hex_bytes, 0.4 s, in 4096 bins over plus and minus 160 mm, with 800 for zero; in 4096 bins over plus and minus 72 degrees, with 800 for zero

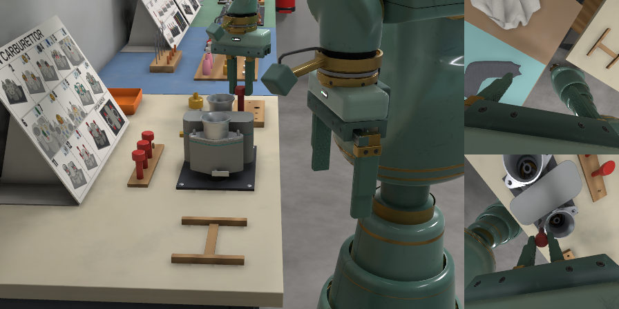R 16 376 1192, 0 100 0, -92 0 38, 23. L 120 307 620, 0 100 0, -22 0 98, 110. Base. Camera 529, 0 40 92, 100 1 0

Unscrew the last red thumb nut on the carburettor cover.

8037F58007FE7FF7EAA6A800800800800800800000800800800
